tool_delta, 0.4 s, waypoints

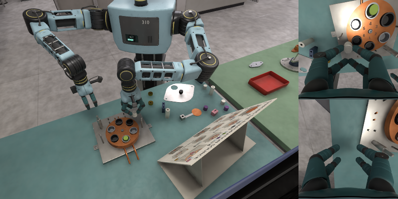R -311 595 560, 0 100 0, 51 0 -86, 38, tips 18 -27 131, 19 27 131, -19 28 131, -19 -27 131. L -91 578 495, 1 100 1, -96 2 -28, 16, tips 19 16 130, 19 -17 131, -19 -7 127, -19 7 127. Base. Camera 1555, -2 72 69, 100 3 0

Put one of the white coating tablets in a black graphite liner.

R500500500500500500501i500501500m500500500r500500500 L496532549498501501485t500492497i500514495m500502499r500498499 B500500500
